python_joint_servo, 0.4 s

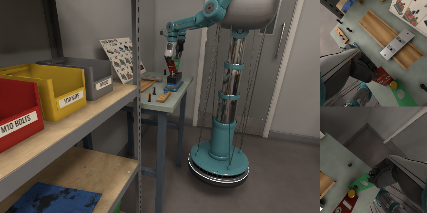R joints 22 4 -37 62 14 -79 124, 406 -96 984, 3 56 -83, -4 -83 -56, 0, tips 16 43 123, 25 48 125, 5 49 125. L joints 21 5 -35 63 15 -77 117, 413 99 986, 1 -60 -80, -4 -80 60, 0, tips 13 -41 123, 20 -52 125, 5 -52 125. Torso joints 658. Base. Camera 81 1425 1210, 26 -89 -37, -96 -29 3
right.servo_j([0.381, 0.076, -0.642, 1.091, 0.244, -1.387, 2.156])
right.gripper.move(0.000)
right.move_thumb(0.016, 0.043, 0.123)
right.move_index(0.025, 0.048, 0.125)
right.move_middle(0.005, 0.049, 0.125)
left.servo_j([0.373, 0.091, -0.603, 1.098, 0.267, -1.343, 2.035])
left.gripper.move(0.000)
left.move_thumb(0.013, -0.041, 0.123)
left.move_index(0.020, -0.052, 0.125)
left.move_middle(0.005, -0.052, 0.125)
torso.move(0.658)
base.move(0.000, 0.000, 0.000)

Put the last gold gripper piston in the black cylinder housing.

right.servo_j([0.386, 0.073, -0.648, 1.086, 0.232, -1.398, 2.162])
right.move_thumb(0.020, 0.069, 0.109)
right.move_index(0.018, 0.033, 0.118)
right.move_middle(0.005, 0.036, 0.117)
left.servo_j([0.382, 0.089, -0.606, 1.088, 0.260, -1.346, 2.037])
left.move_thumb(0.015, -0.070, 0.108)
left.move_index(0.020, -0.035, 0.117)
left.move_middle(0.005, -0.035, 0.115)
